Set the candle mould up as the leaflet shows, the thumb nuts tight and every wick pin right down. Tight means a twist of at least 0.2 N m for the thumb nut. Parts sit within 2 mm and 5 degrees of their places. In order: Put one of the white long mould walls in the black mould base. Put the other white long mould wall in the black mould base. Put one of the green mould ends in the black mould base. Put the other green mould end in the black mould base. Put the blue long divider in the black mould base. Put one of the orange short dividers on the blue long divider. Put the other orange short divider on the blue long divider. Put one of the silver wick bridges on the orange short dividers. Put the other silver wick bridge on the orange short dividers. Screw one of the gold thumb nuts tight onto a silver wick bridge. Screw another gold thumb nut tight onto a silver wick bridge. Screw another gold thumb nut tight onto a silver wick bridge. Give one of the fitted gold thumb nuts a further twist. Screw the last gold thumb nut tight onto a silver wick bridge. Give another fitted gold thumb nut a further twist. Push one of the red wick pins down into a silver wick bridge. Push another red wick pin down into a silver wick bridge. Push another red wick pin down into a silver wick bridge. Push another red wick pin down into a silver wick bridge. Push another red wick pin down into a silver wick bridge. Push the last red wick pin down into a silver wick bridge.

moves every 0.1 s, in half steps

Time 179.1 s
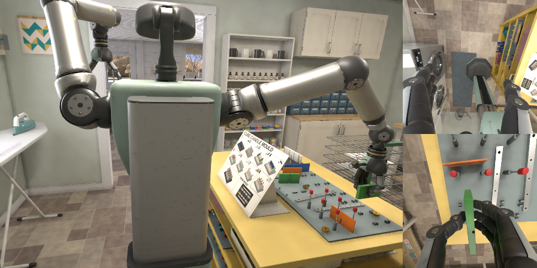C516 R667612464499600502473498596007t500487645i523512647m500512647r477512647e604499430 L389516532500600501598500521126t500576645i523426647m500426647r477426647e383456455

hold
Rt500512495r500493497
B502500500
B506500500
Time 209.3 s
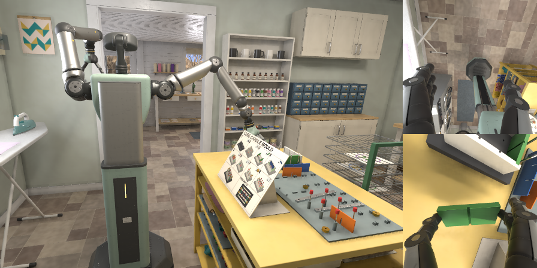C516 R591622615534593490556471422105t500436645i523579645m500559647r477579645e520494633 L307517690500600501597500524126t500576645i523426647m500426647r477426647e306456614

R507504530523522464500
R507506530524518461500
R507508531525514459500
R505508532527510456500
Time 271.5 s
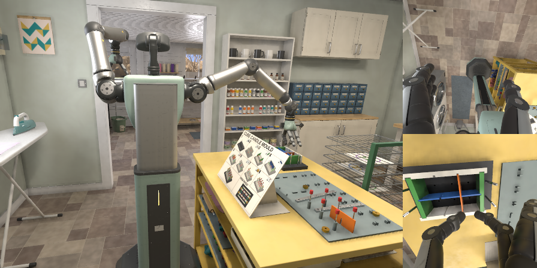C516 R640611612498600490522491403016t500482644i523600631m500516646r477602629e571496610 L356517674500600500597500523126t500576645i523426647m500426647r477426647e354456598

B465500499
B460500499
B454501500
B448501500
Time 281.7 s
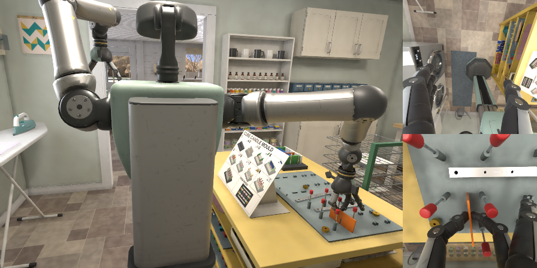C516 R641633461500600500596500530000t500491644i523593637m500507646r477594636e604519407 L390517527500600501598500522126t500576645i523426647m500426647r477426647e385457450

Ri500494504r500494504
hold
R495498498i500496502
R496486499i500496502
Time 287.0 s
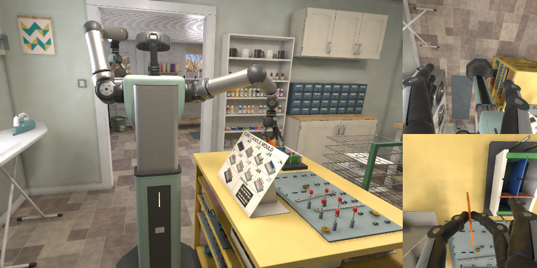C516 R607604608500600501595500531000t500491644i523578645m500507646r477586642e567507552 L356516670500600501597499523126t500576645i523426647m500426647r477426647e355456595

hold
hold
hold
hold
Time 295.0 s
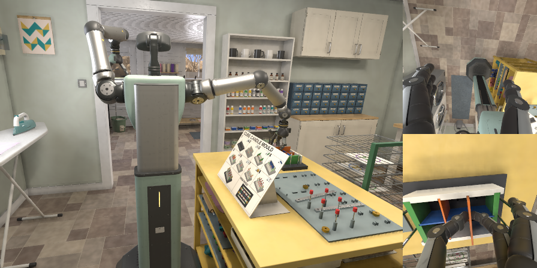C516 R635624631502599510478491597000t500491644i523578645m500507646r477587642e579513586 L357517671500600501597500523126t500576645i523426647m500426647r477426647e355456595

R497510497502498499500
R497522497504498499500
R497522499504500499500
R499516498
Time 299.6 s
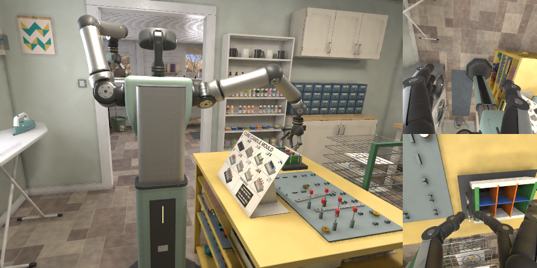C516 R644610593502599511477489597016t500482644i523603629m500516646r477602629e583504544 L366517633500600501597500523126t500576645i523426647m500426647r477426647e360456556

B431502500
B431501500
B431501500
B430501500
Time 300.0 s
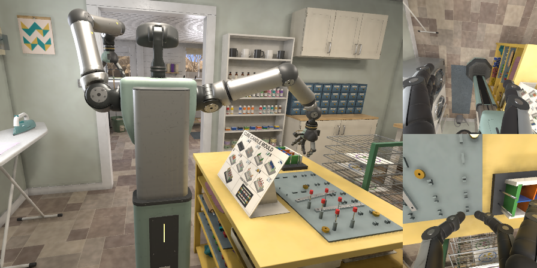C516 R651610563502599512477489597016t500482644i523603629m500516646r477602629e590504514 L372517603500600501597500523126t500576645i523426647m500426647r477426647e367456527

B432501500
B433501500
B436501500
B441501500
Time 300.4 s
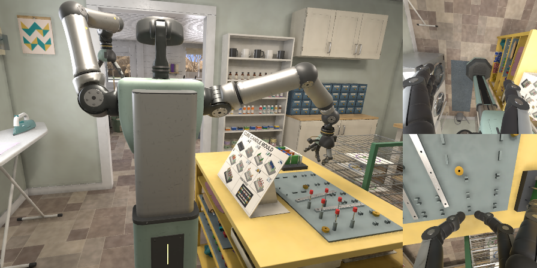C516 R658610534502599512477489597016t500482644i523603629m500516646r477602629e596504486 L379515574500600501597500523126t500576645i523426647m500426647r477426647e373456500

B445500501
B453500501
B462501500
B470502500
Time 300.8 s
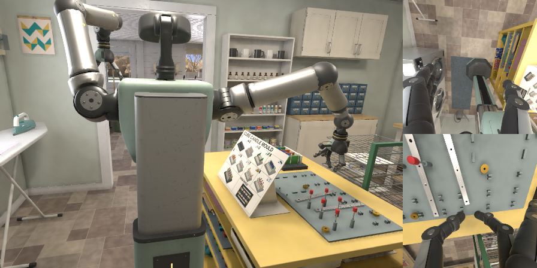C516 R661610517503599512477489597016t500482644i523603629m500516646r477602629e601503466 L382517556500600501597499523126t500576645i523426647m500426647r477426647e377457481

B478501500
B486500500
hold
hold
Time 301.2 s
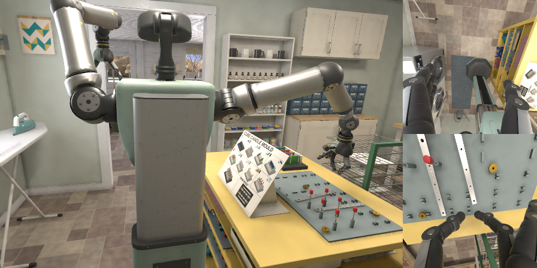C516 R663610511502599512477489597016t500482644i523603629m500516646r477602629e602503459 L384516550500600501597500523126t500576645i523426647m500426647r477426647e379457474

hold
hold
hold
hold
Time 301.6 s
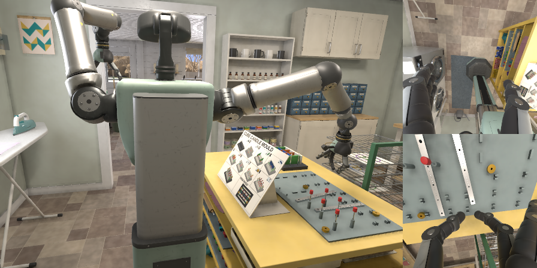C516 R662610512503599512476489597016t500482644i523603629m500516646r477602629e602503459 L383517552500600501597499523126t500576645i523426647m500426647r477426647e379457474

R498500494
hold
hold
hold
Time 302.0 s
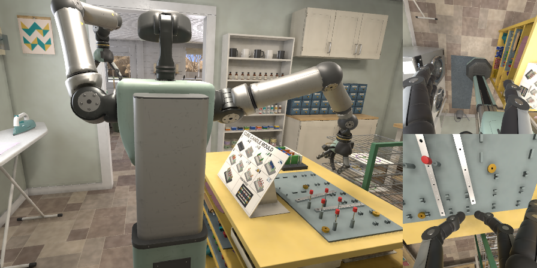C516 R662610512502599512477489597016t500482644i523603629m500516646r477602629e602503459 L384517551500600501597500523126t500576645i523426647m500426647r477426647e379457474

Rt500499501m500501501 L496502495
Rt500492504m500509503 L498502494
Rt500477506m500527505
Rt500454503m500545502
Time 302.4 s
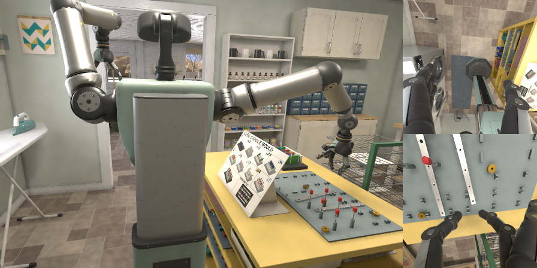C516 R662610512502599512477489597043t500471649i523603629m500531651r477602629e602503459 L384517551500600501597500523126t500576645i523426647m500426647r477426647e378457474

Rt500452499m500548498
Rt500460495m500535495
Rt500478494
Rt500489496
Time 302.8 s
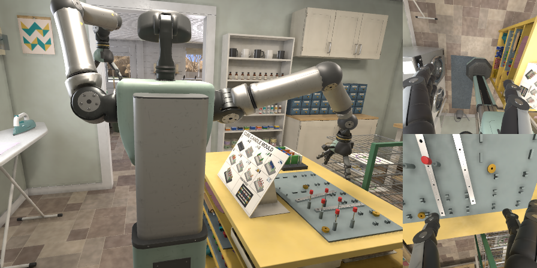C516 R662610512502599512477489597126t500428647i523603629m500572647r477602629e602503459 L384517551500600501597500523126t500576645i523426647m500426647r477426647e378457474

hold
R496500495500498500500t500499499m500499500
R495500491499484498500t500503499m500495500
R495500487499466496500t500507500m500492500
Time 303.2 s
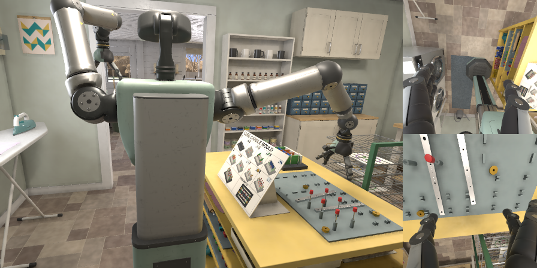C516 R662610511502599511468490594124t500428646i523603629m500570647r477602629e602502459 L384517551500600501597500523126t500576645i523426647m500426647r477426647e378457474

R492500479496444495500t500510499m500490499
R493500475495428493500t500510499m500490499
R492500471495420493500t500509499m500490499
R493500469495414493500t500507500m500490500
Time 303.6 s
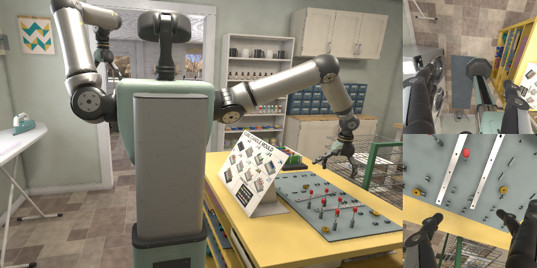C516 R661610506502600509423495564101t500439645i523603629m500557646r477603629e600497461 L384517551500600501597500523126t500576645i523426647m500426647r477426647e378457474

R493502470495412493500t500506500m500489500
R493502470495412493500t500506500m500488500
R492504471496412495500t500507500m500488496
R491506469496412495500t500508500m500488491
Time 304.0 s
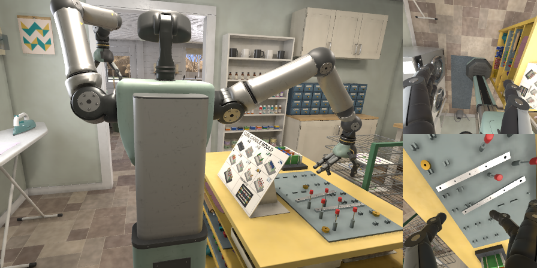C516 R660611501500600507400500503080t500445645i523603629m500543645r477603629e597491466 L384517551500600501597500523126t500576645i523426647m500426647r477426647e378457474

R493508469498414494500t500509500m500488487
R493510469496412495500t500509499m500489488
R492512471497412497500t500509495m500490492
R492514471497412497500t500509492m500490497
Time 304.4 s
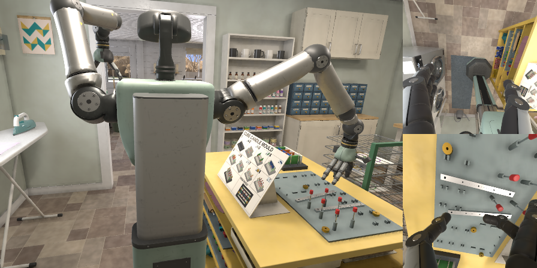C516 R659613495500600505419503441056t500456643i523603629m500529631r477603629e596488471 L384517551500600501597500523126t500576645i523426647m500426647r477426647e378457474

R492514471497410497500t500509489m500492499
R493516470497412497500t500509487
R493516469497414499500t500510490
R492516471497414499500t500509494
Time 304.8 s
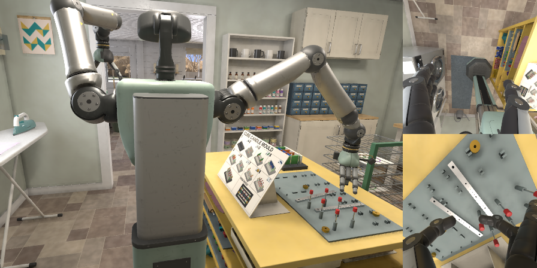C516 R658616489499600502473502404037t500468629i523603629m500523631r477603629e596488479 L384517551500600501597500523126t500576645i523426647m500426647r477426647e378457474

R492526473497420499500t500508498
R493538475497428499500t500507500
R495550481500450500500
R496558489500470500500
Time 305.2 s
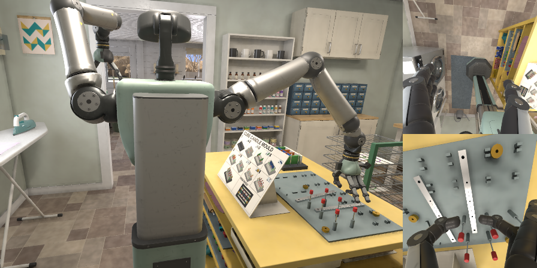C516 R657626485498600501519501402030t500475628i523603629m500523631r477603629e598493484 L384517551500600501597500523126t500576645i523426647m500426647r477426647e378457474

R495554493500484500500
R496538495
R497520497
hold
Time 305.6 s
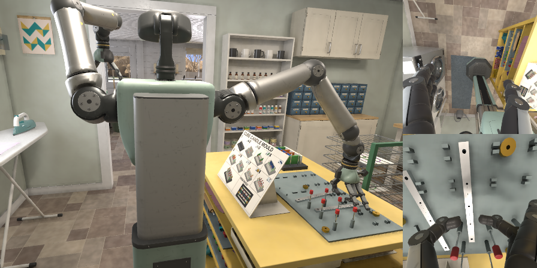C516 R657633485498600500524501403029t500476628i523603629m500523631r477603629e601500486 L384517551500600501597500523126t500576645i523426647m500426647r477426647e378457474

hold
hold
hold
hold
hold
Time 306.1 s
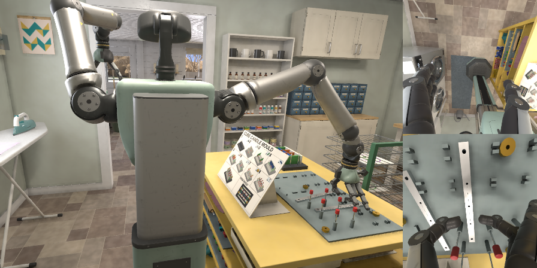C516 R657633485498600500523501403029t500476628i523603629m500523631r477603629e601500486 L384517551500600501597500523126t500576645i523426647m500426647r477426647e378457474

hold
R496500495
hold
hold
hold
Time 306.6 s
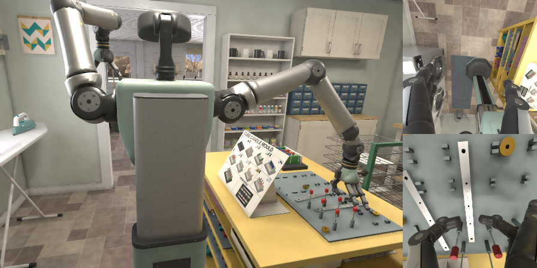C516 R657633484498600500523501403029t500476628i523603629m500523631r477603629e601500486 L384517551500600501597500523126t500576645i523426647m500426647r477426647e378457474

R497522499499500498500
R498544501
R498556501
R499554498
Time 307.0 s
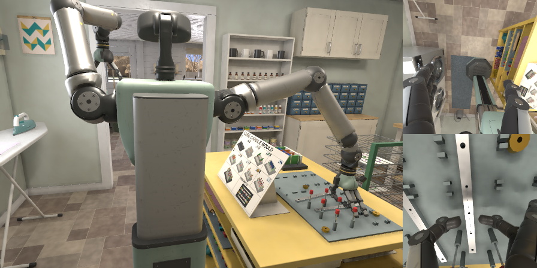C516 R657642485499600500523500403029t500476628i523603629m500523631r477603629e603506486 L384517551500600501597500523126t500576645i523426647m500426647r477426647e378457474

R497542497
R497526497
R495514498
hold
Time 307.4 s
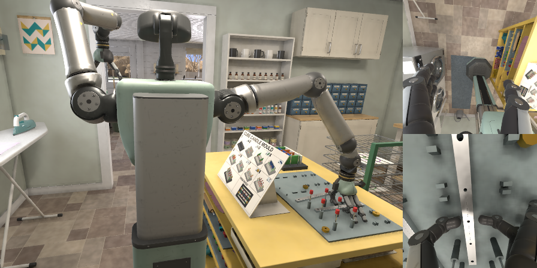C516 R657646485499600500523500403028t500476628i523603629m500522630r477603629e605511487 L383517551500600501597499523126t500576645i523426647m500426647r477426647e378457474

R495504498500500500500
Rt500499500m500497499r500499501
Rt500502499i500497503m500492497r500495504
Rt500506497i500494505m500486494r500494505
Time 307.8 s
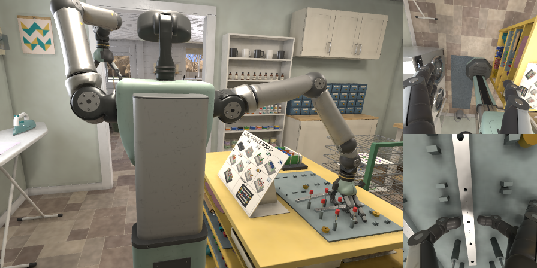C516 R657647485499600500524500403024t500477628i523602630m500518628r477601630e605511487 L384517551500600501597500523126t500576645i523426647m500426647r477426647e378457474

Rt500510496i500494505m500483492r500494505
Rt500510496i500493505m500486494r500494505
Rt500510497i500494505m500490496r500494505
R496502499i500494505m500489496r500494505
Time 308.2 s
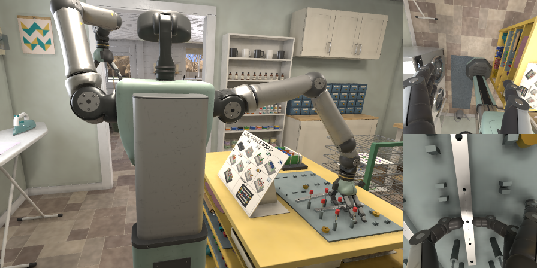C516 R657646484500600499524499403013t500481627i523599633m500512627r477598633e604511487 L383517551500600501597500523126t500576645i523426647m500426647r477426647e378457474

Rt500510496i500494505m500488495r500494505
Rt500511496i500494505m500486494r500494505 L499500496
Ri500493505r500494505
Ri500492506r500492506
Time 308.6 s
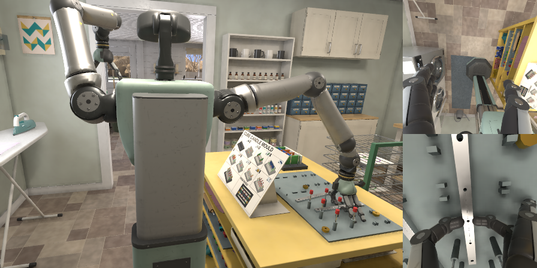C516 R657646484500600498524498403013t500481628i523596635m500512628r477596635e604511487 L383517551500600501597500523126t500576645i523426647m500426647r477426647e378457474

R496504499
R496492499
R496476499i500494504m500485491r500494504
R496458499e500494489
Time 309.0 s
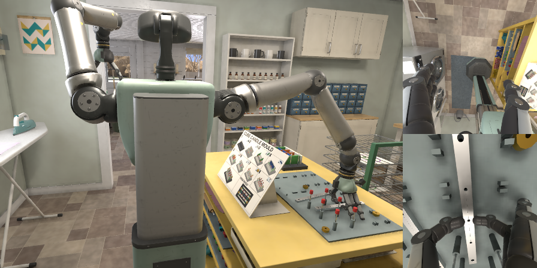C516 R657643485499600499524499403012t500482628i523589640m500512629r477589640e604509487 L384517551500600501597500523126t500576645i523426647m500426647r477426647e379457474

R497440497
R496424495i500498501m500484490r500497502
R496414495i500497502r500496502
R497416497
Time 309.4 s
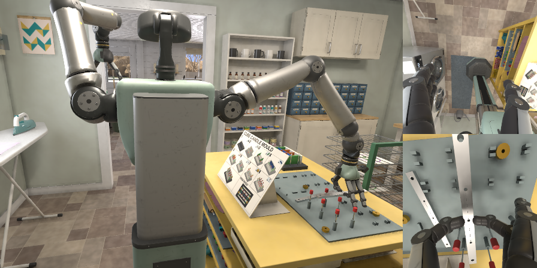C516 R657626485500600500524500403012t500482628i523587641m500512629r477586642e599496485 L383517551500600501597500523126t500576645i523426647m500426647r477426647e378457474

R499424498
R499444498r500497501
R497464497r500496502
R497482497
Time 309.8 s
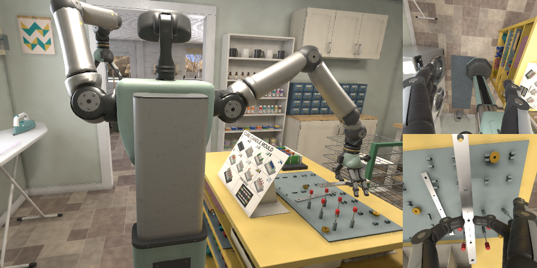C516 R657616485499600500523500403012t500482628i523585642m500512629r477582643e595488485 L384517551500600501597500523126t500576645i523426647m500426647r477426647e378457474

Ri500501499r500496502
hold
hold
Ri500498501m500484489r500498501
B504500500
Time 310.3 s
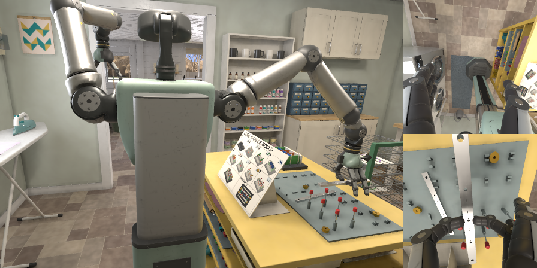C516 R657616485499600500524500403012t500482628i523585642m500512629r477578645e594487485 L384517551500600501597500523126t500576645i523426647m500426647r477426647e378457474

Ri500496502r500499500 B510500500
B517500500
B524499500
Ri500497501 B531499499
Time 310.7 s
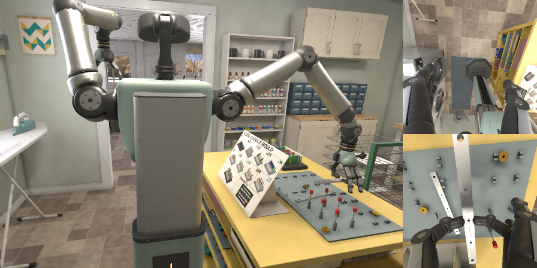C516 R655615492499600500523500403012t500482628i523582643m500512629r477578645e593487491 L382516559500600501597500523126t500576645i523426647m500426647r477426647e377457481

B537499499
B543499500
Ri500497501 B547499500
B552499499
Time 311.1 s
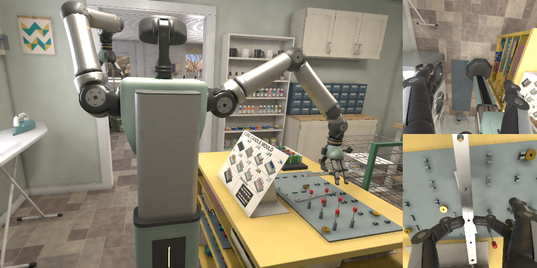C516 R651616511499600500523500403012t500482628i523579645m500512629r477578645e589487509 L378517578500600501597500523126t500576645i523426647m500426647r477426647e373457498

B556499499
B560499500
B562499500
B563499499
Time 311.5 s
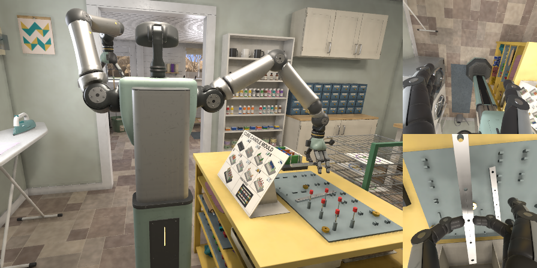C516 R645615537500600499523499403012t500482628i523577645m500512629r477578645e585489533 L371517605501600500597499523126t500576645i523426647m500426647r477426647e368456522

B564498499
B564498499
B564499500
R494494500 B563499500
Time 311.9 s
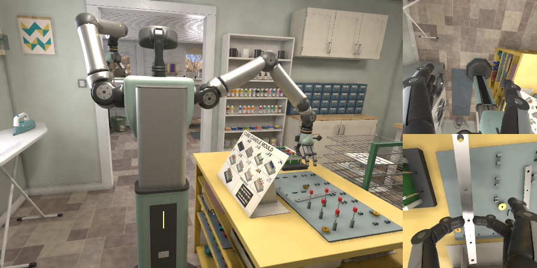C516 R640616563499600500523500403012t500482628i523577645m500512629r477578645e579489559 L367516631500600501597500523126t500576645i523426647m500426647r477426647e363456549

B560499500
B557499500
B552499499
B547499499
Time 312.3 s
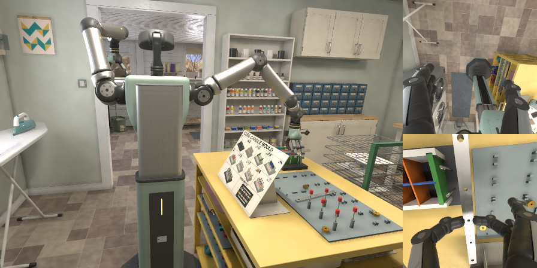C516 R635616586499600500523500403012t500482628i523577645m500512629r477578645e574489583 L362517655500600501597500522126t500576645i523426647m500426647r477426647e357456573

B541499499
Rt500509496m500483488 B536499500
B531499500
B524499500
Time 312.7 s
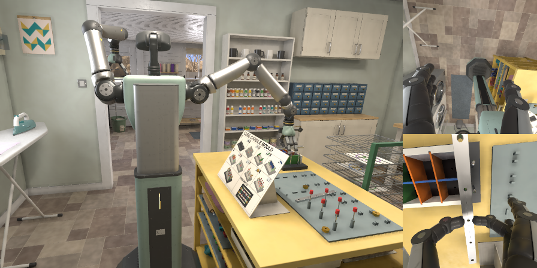C516 R631615600499600500523500403012t500482629i523577645m500512629r477578645e571491599 L358517668501600501597499523126t500576645i523426647m500426647r477426647e356456591

B518499500
B511500500
hold
hold
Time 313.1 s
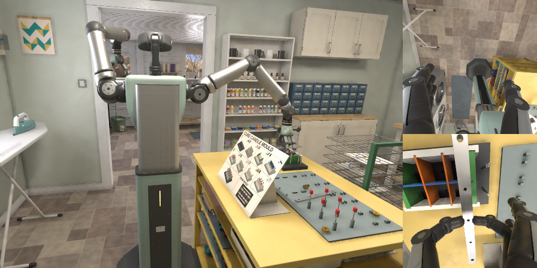C516 R631616604499600500523500403012t500482629i523577645m500512629r477578645e571491605 L358517673500600501597500522126t500576645i523426647m500426647r477426647e355456597

hold
hold
hold
hold
